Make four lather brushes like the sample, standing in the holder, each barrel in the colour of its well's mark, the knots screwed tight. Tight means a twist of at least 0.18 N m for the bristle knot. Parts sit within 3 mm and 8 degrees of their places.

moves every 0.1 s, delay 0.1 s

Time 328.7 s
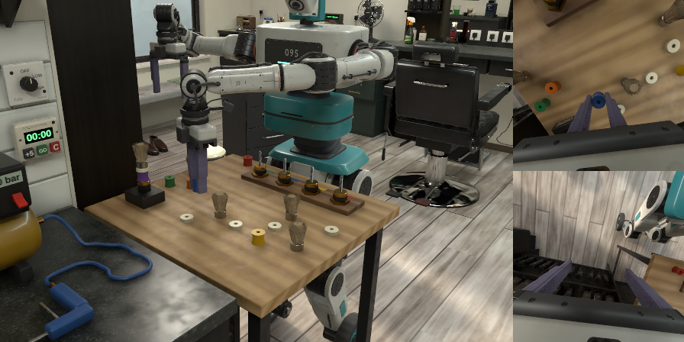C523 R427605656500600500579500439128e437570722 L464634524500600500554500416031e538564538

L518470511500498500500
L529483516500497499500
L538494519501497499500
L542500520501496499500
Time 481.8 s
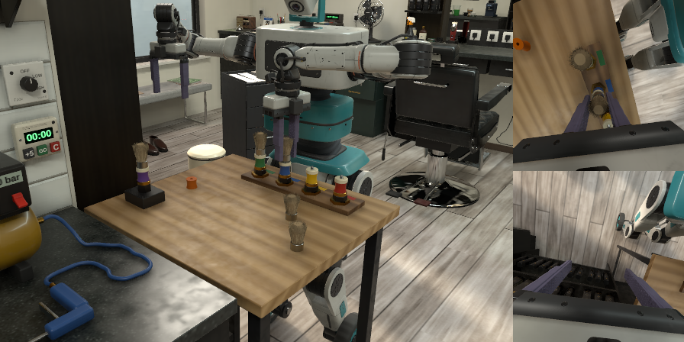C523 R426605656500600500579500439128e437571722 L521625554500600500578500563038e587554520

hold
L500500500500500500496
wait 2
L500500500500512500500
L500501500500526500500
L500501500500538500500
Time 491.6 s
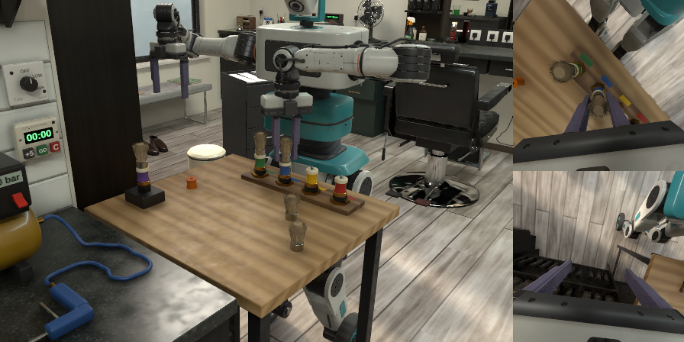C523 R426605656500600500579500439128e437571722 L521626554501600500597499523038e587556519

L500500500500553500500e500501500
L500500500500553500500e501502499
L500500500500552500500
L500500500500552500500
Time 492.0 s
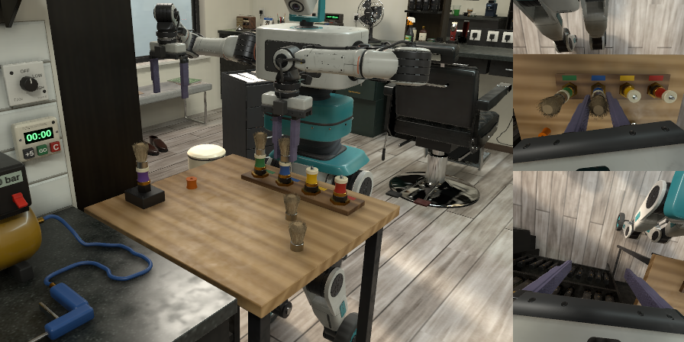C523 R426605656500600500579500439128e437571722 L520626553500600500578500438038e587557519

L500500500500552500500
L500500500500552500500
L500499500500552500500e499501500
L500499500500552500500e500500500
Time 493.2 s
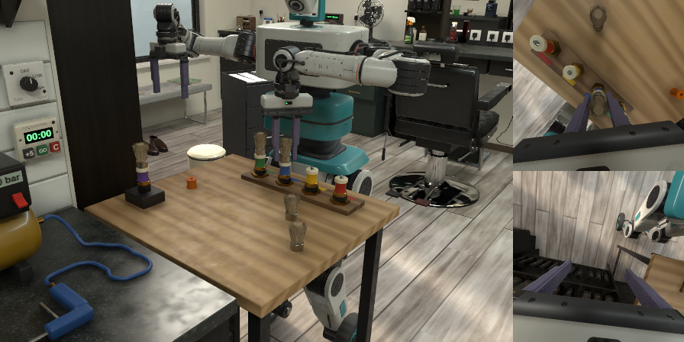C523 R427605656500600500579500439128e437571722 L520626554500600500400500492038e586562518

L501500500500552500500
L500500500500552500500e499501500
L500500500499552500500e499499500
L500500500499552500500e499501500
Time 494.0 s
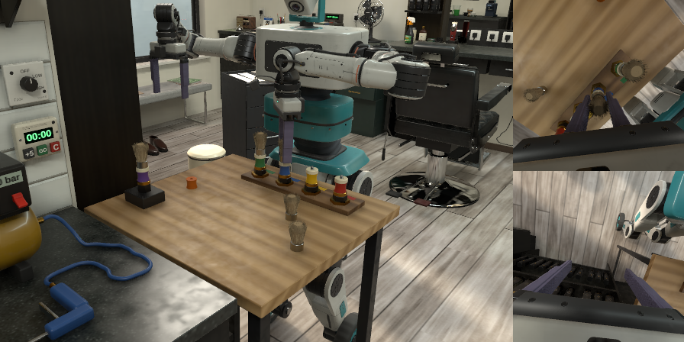C523 R426605656500600500579500439128e437571722 L520626554500600501493499600038e586564518

L500500500500517500500
L500500500500506500500
hold
hold
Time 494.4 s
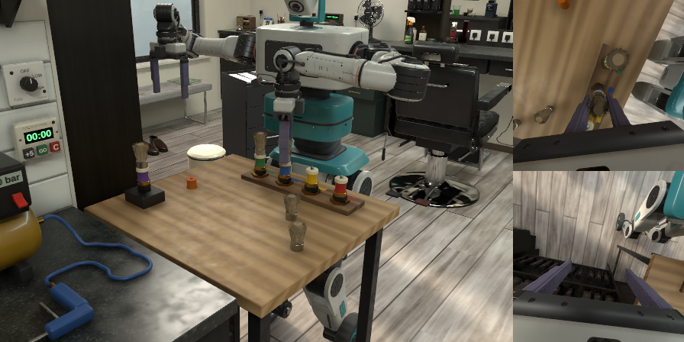C523 R426605656500600500579500439128e437571722 L520626554500600501523500597038e586565518

L500500500500500500516
hold
hold
hold
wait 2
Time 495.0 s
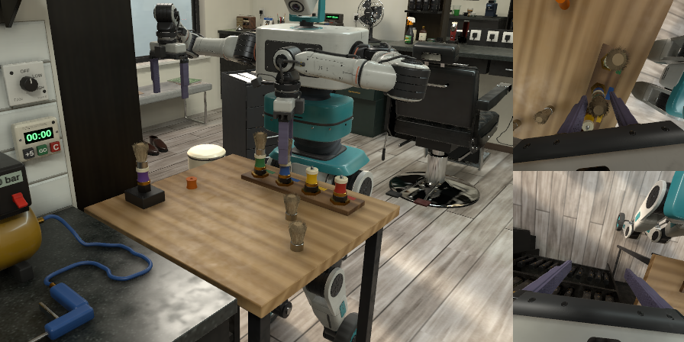C523 R426605656500600500579500439128e437571722 L520626554500600501523499597054e586565518

L500500500500498500500
L500500500500492500500
L500500500500483500500
L500500500500468500500
L500500500500454500500e500495500
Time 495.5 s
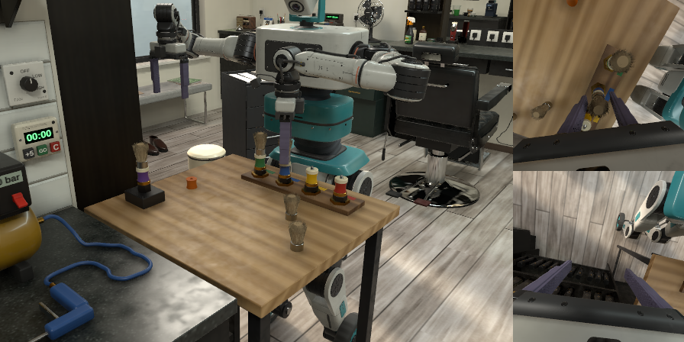C523 R427605656500600500579500439128e437571722 L520626554500600501510499599054e586565518

L500500500500448500500e499494501
Re499501499 L500500501500447500500e500496500
L500500501500447500500e500498500
L500499500500447500500e500496500
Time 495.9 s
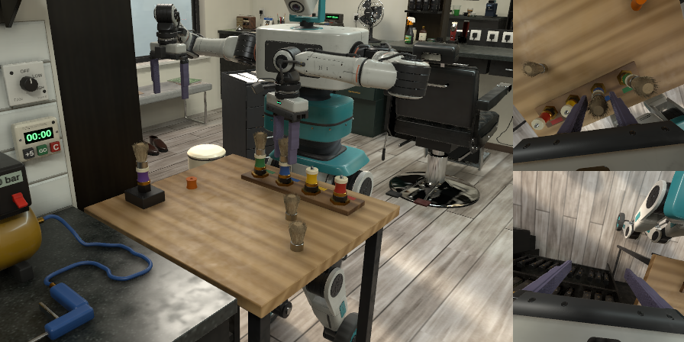C523 R427605656500600500579500439128e437571722 L520627554500600500440500580054e586564518

L500501500500447500500e500497500
L500500499500446500500e501497500
L500500500500447500500e501497500
L500500500500447500500e499497501
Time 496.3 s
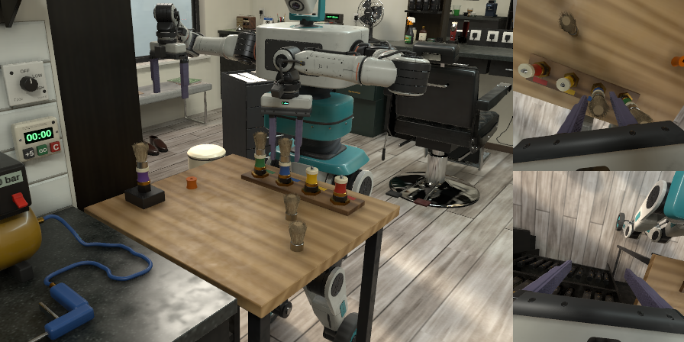C523 R427605656500600500579500439128e437570722 L520626554499600500402499521054e586562518

L500499500500447500500e500497500
L500499500500447500500e500496500
L500500500500447500500e500496500
L499501500500447500500e500498500
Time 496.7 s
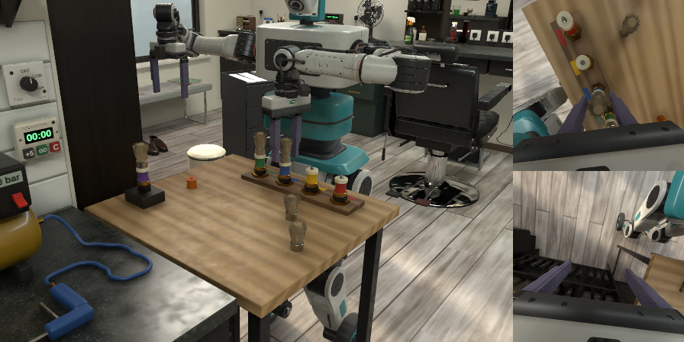C523 R426605656500600500579500439128e437570722 L520626554499600499424499435054e587561518

L499500500500447500500e498497501
L500500500501447500500e500496501
L500499500501447500500
L500500500500447500500
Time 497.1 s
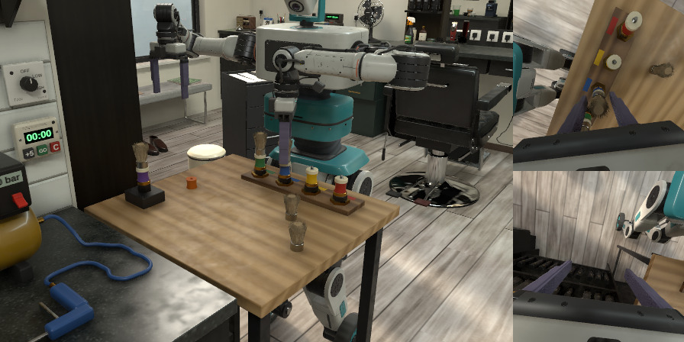C523 R426605656500600500579500439128e437571722 L520626553500600499494499400054e586559519

L501500501500447500500
L501500501500447500500
L501500500500447500500e501494501
L500500499500447500500e501493501
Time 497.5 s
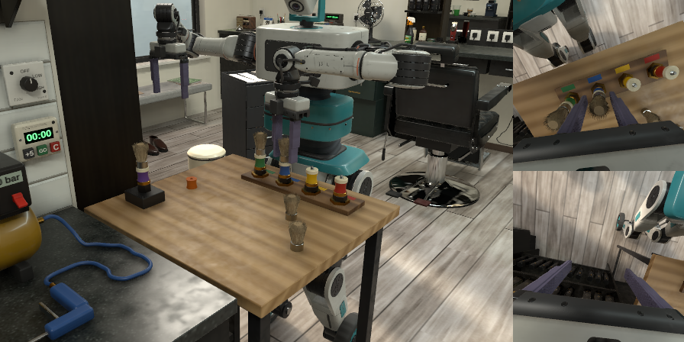C523 R426605656500600500579500439128e437571722 L520626554500600499569499427054e587558519

L500500499500447500500e501495500
L500500499500447500500e501496500
L500500500500447500500e501496500
L500499500500448500500e501496501
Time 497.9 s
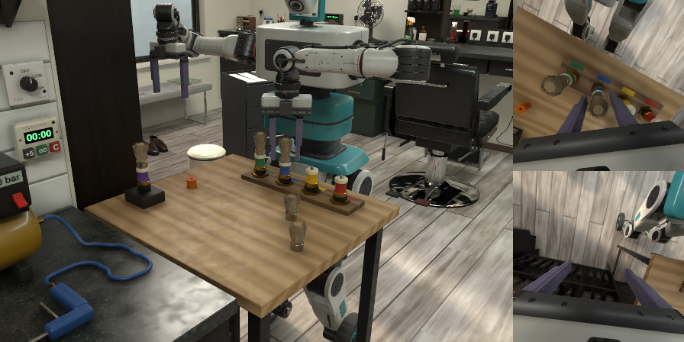C523 R426605656500600500579500439128e437571722 L521626553501600500600499500054e587556519

L500499500500458500500e501496501
L500500500500471500500
L499500500500484501500
hold
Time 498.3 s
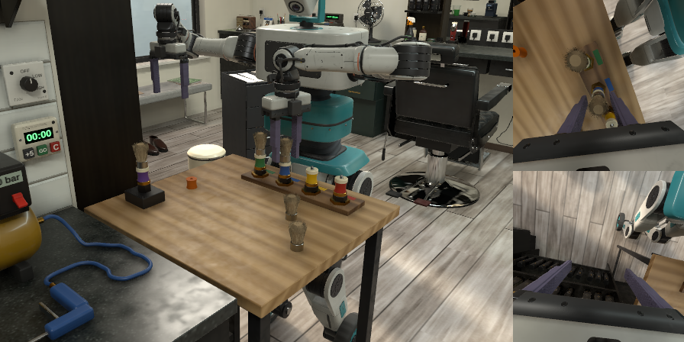C523 R426605656500600500579500439128e437571722 L521626554501600500581499559054e587554519

hold
L500500500500501500496
hold
hold
hold
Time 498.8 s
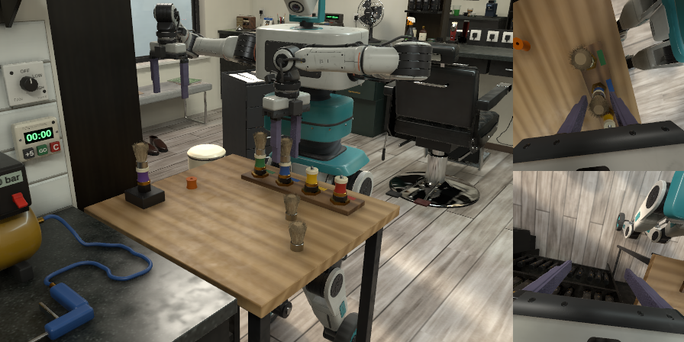C523 R426605656500600500579500439128e437571722 L520626554500600500578500562054e587554519

L500500501500500500496
hold
L500500500500500500496
hold
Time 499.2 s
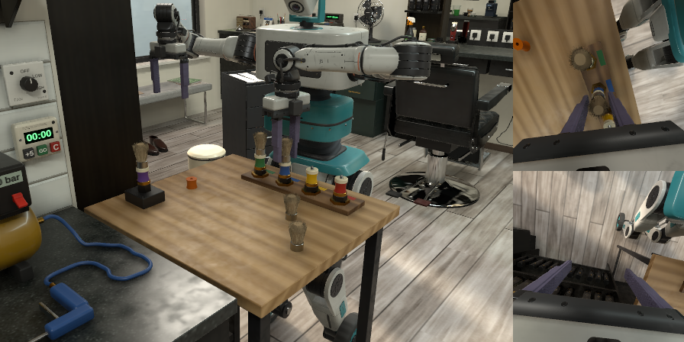C523 R427605656500600500579500439128e437571722 L520626554500600500578500562046e587554519

L500500500500500500496
hold
L500500500500500500496
hold
hold
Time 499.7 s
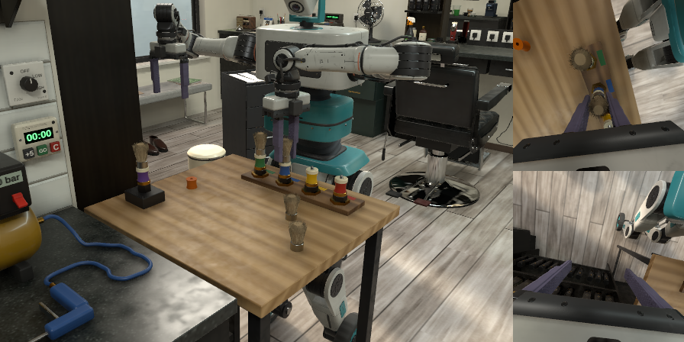C523 R427605656500600500579500439128e437571722 L520626554500600500578500562038e587554519

hold
L500500500500512500500
L500500500500526500500
L500500500500538499500
L500500500500547499500e499502499
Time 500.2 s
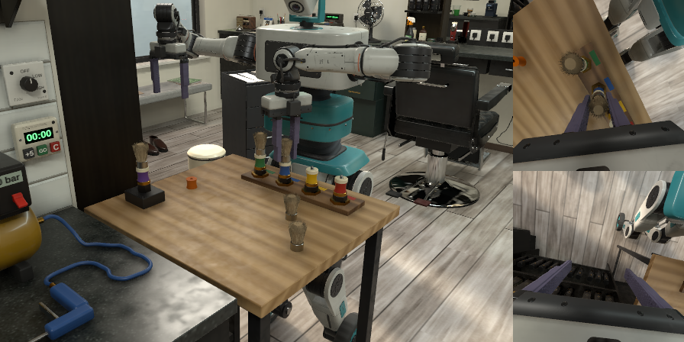C523 R427605656500600500579500439128e437571722 L520626554500600500592500540038e587555519

L500501500500551500500e500502499
L500501500500552500500e500504499
L500501500500552500500e499504500
L500501500500552499500
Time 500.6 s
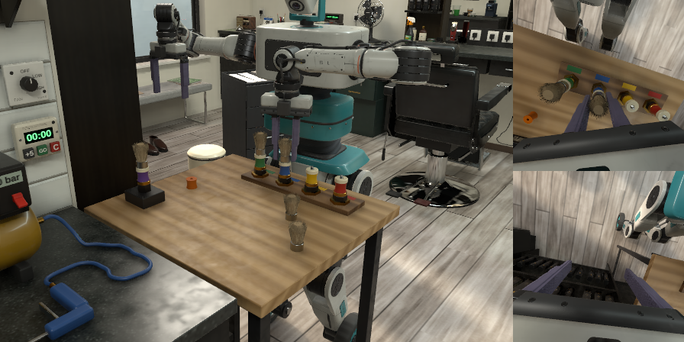C523 R427605656500600500579500439128e437571722 L520626553500600500593500464038e587557519

L501501500500553500500
L501501500500553500500
L501502500500552500500e499502500
L500502500500552499500
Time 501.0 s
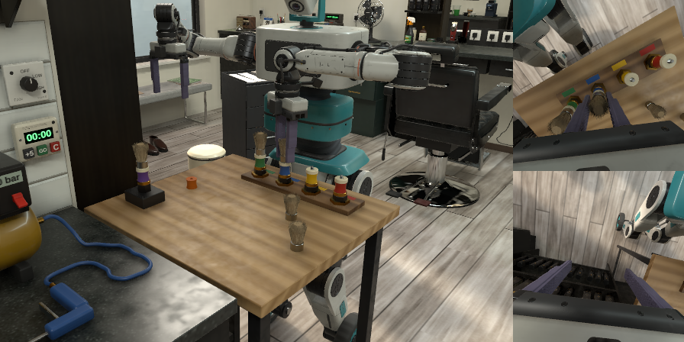C523 R427605656500600500579500439128e437571722 L520626553500600500539500408038e587559519

L501501500499552500500
L501501499500552500500
L500501499500552500500
L500501500500552500500e499501500
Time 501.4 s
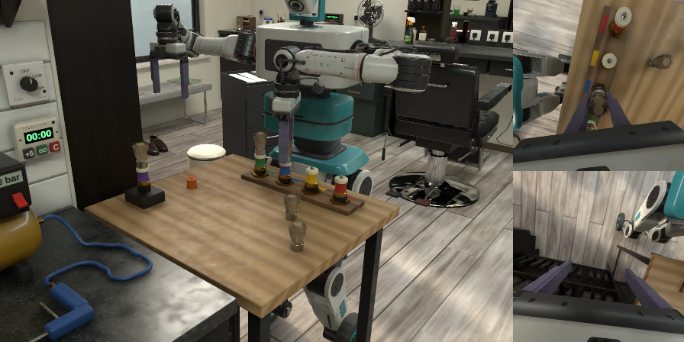C523 R427605656500600500579500439128e437571722 L520626553500600500462500408038e587560519

L500501500499552500500
L500501500500552500500
L500502500500553500500
L501502500500553500500
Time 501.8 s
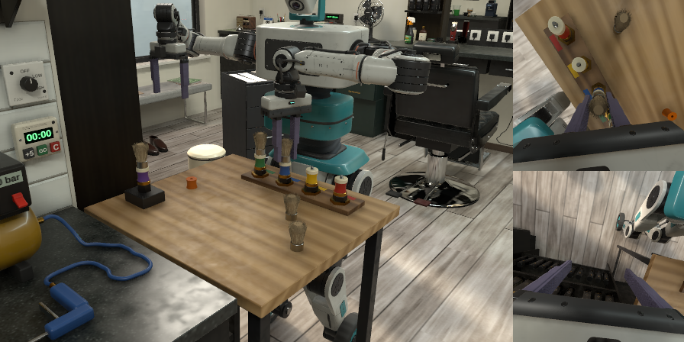C523 R427605656500600500579500439128e437570722 L520626554500600500407500463038e586561518

L500501500500552500500e500501500
L500501500500552500500e501500500
L500501500500552500500e500502500
L500501500500552500500e499504500
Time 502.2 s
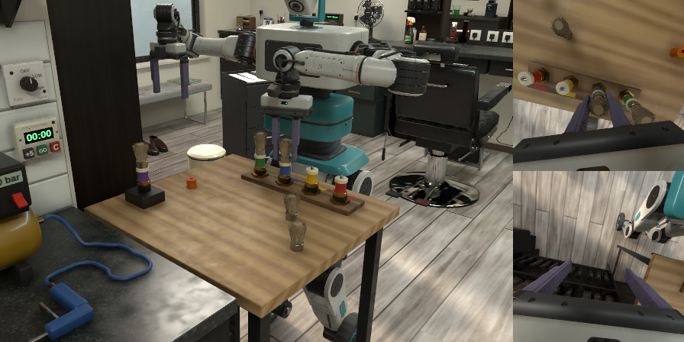C523 R427605656500600500579500439128e437571722 L520626554500600500405500531038e586562518

L500502500500552500500e499503500
L500502500500552500500e500503500
L500502500501552500500e501503500
L500502500501551500500
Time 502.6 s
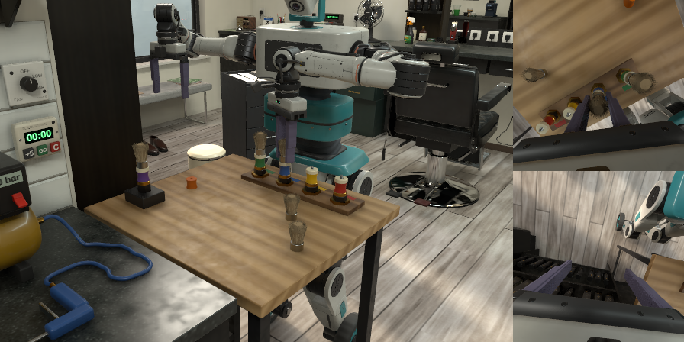C523 R427605656500600500579500439128e437571722 L520626554500600500465500594038e586564518

L500502500500543500500
L500502500500531500500
L500502500500517500500
hold
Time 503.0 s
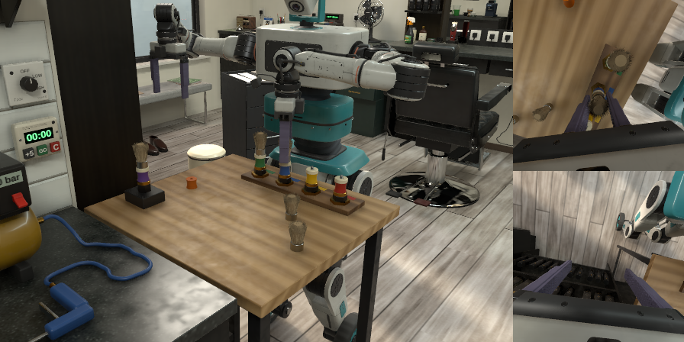C523 R427605656500600500579500439128e437571722 L520626554500600500521500598038e586565518

hold
L500501500500500499516
hold
hold
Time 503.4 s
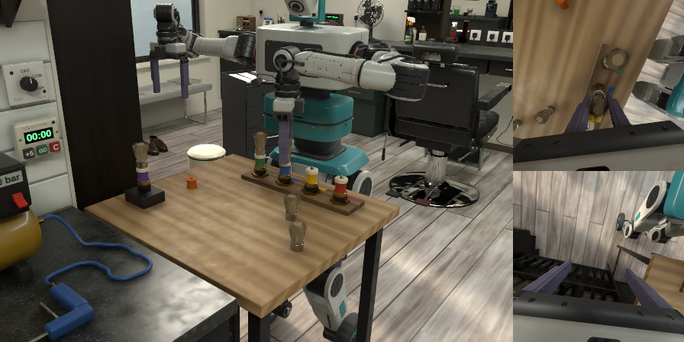C523 R427605656500600500579500439128e437571722 L520626554500600500524500597038e586565518

hold
L500500500500498501500
L500500499500492501500
L500500499500483500500
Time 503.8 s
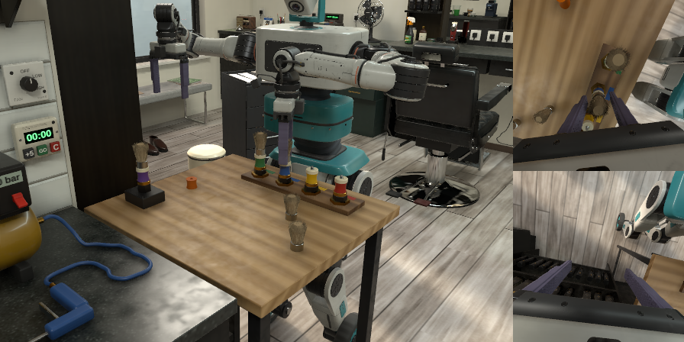C523 R426605656500600500579500439128e437571722 L520627554500600500521500598054e586565518

L500500500500467500500
L500500501500453500500e500495500
L500500500500448500500e501494500
L500500500500447500500e500496500
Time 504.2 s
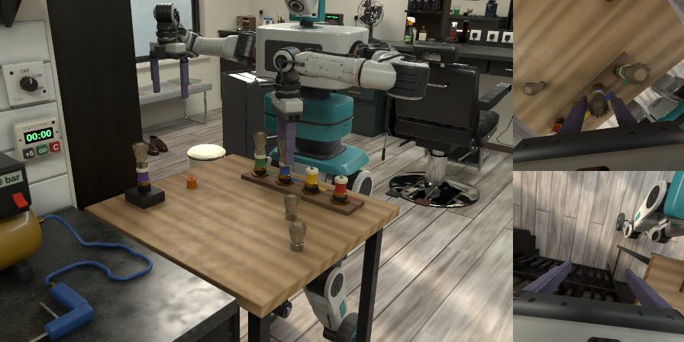C523 R426605656500600500579500439128e437571722 L520627554500600500466500594054e586564518

L500500500500447500500e500498500
L500500500500447500500e501497500
L500500500500447500500e501497500
L500499500500447500500e501497500
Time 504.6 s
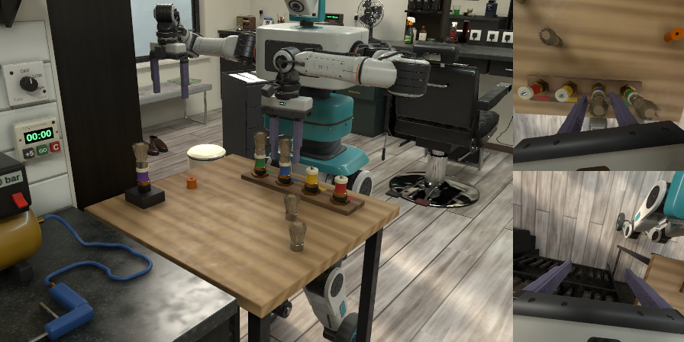C523 R427605656500600500579500439128e437571722 L520627554500600500408500540054e586563518

L500499500500447500500e501497500
L500500500500447500500e500498500
L500500500500447500500e500497500
L500501501500447500500e500497500
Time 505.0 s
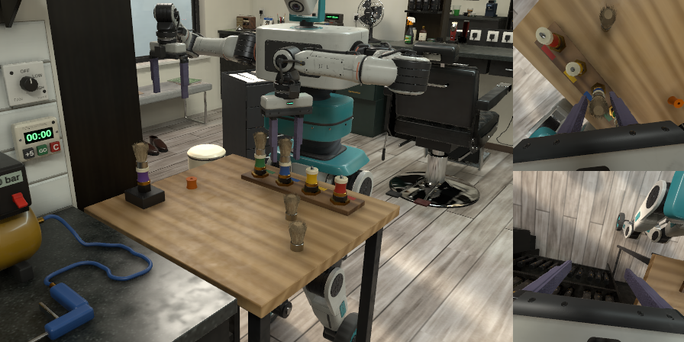C523 R426605656500600500579500439128e437571722 L520626554500600500408499461054e587562518

L500501501500447500500e500497500
L500500501500447500500e500497500
L500499500500447500500e499496501
L500500500500447500500e499496501
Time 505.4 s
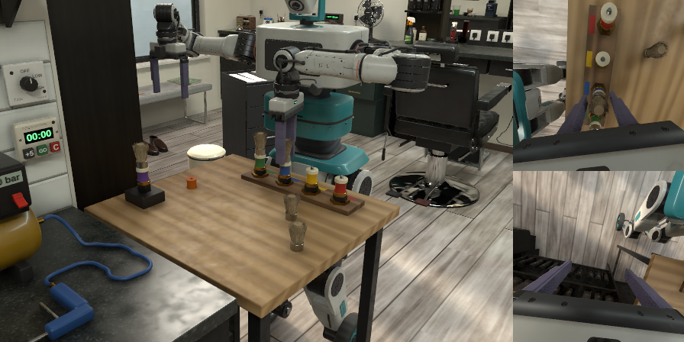C523 R427605656500600500579500439128e437570722 L520627554500600499464499407054e586560519

L499499500500447500500e500496500
L500500500501447500500e501497500
L500501500500447500500e501497500
L500500499500447500500e500497501
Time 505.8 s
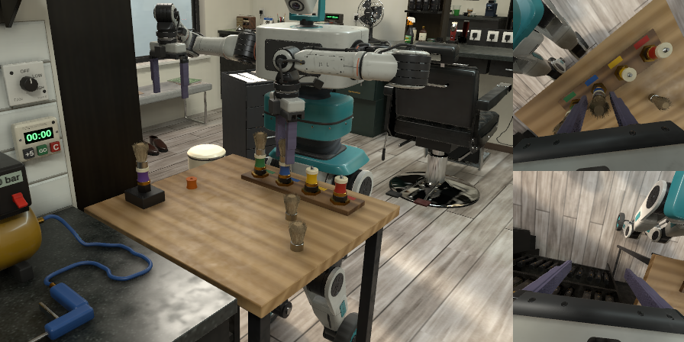C523 R427605656500600500579500439128e437571722 L520627553500600500543500410054e586559519

L500500500500447500500e501497500
L501500500500446500500e501496500
L501500500500447500500e501496500
L501500500500447500500e502496500
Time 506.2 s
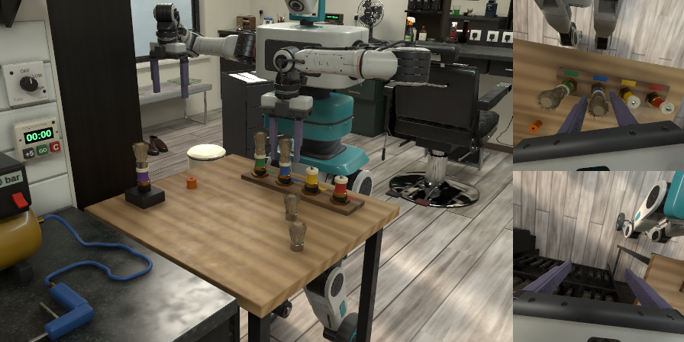C523 R427605656500600500579500439128e437571722 L521627554501600499595499470054e587557519

L500500500500447500500e502496500
L499500499500449500500e500496501
L499500499500458500500
L500500500500470501500
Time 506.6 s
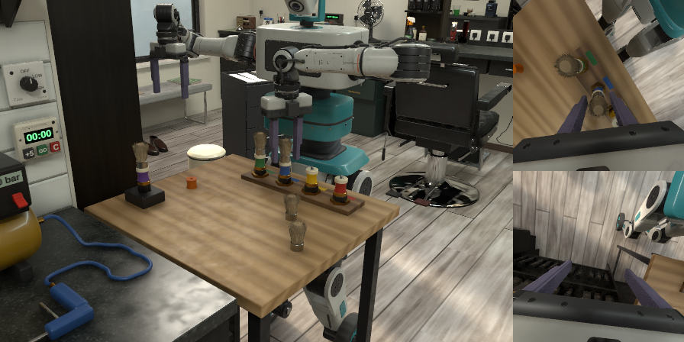C523 R427605656500600500579500439128e437571722 L521627554501600500592499538054e587555519

L500500501500484501500
hold
L500500500
L500500500500501500495
hold
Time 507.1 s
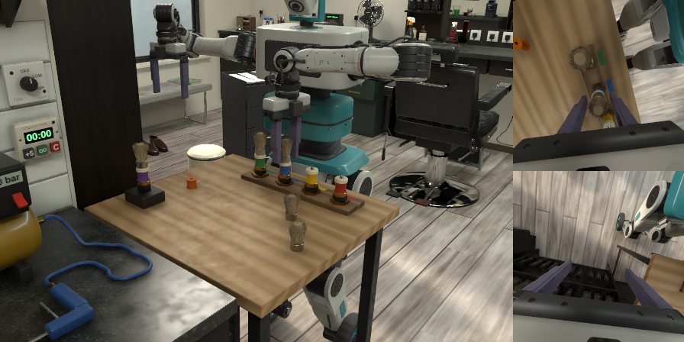C523 R426605656500600500579500439128e437571722 L521627554500600500578500563054e587555519

hold
L500500500500500500495
hold
L500500500500500500495
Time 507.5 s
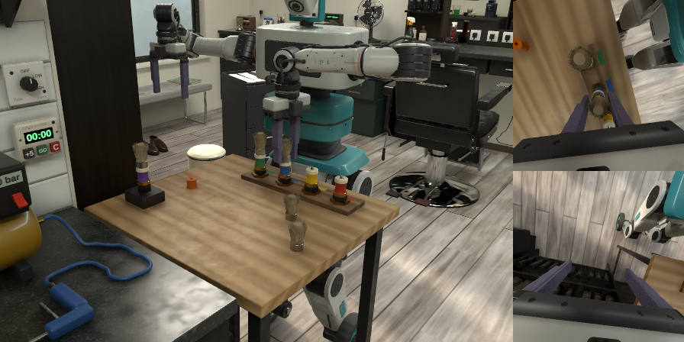C523 R426605656500600500579500439128e437571722 L521627554500600500578500562044e587555519

hold
L500500500500500500495
hold
L500500500500500500495
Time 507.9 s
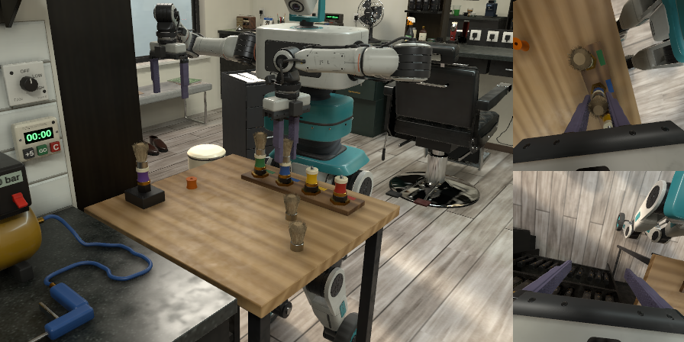C523 R426605656500600500579500439128e437571722 L521627554500600500578500562037e587555519

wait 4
L500500500500509500500
L500500500500518500500
L500500499500527500500
L500500500500534500500
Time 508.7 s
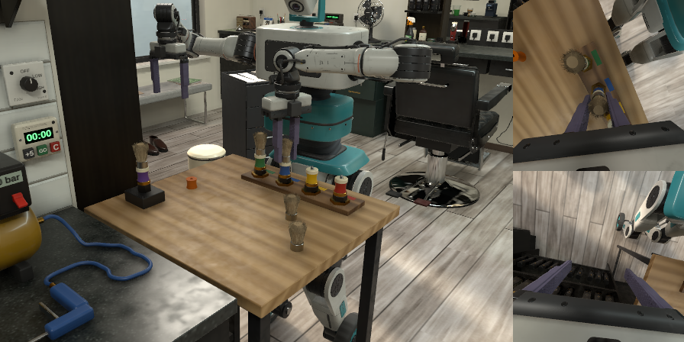C523 R426605656500600500579500439128e437571722 L521627554500600500588500547037e587555519

L500501500500537500500e499501500
L500501500500538500500
L500501500500537500500
L500501500500537500500
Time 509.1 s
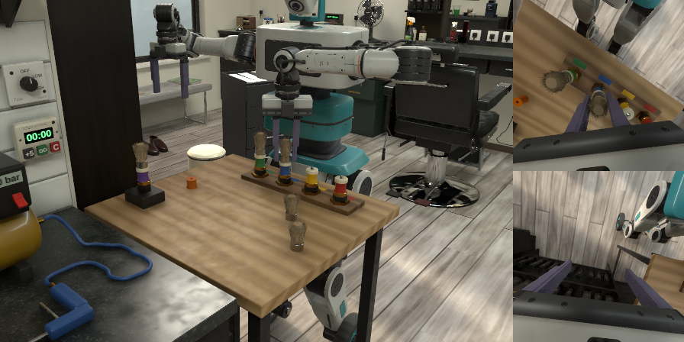C523 R427605656500600500579500439128e437571722 L521627554500600500600500492037e587556519

L500501500500537500500
L500500500500537500500
L500500500500538500500e499500500
L500500500500538500500e500499500
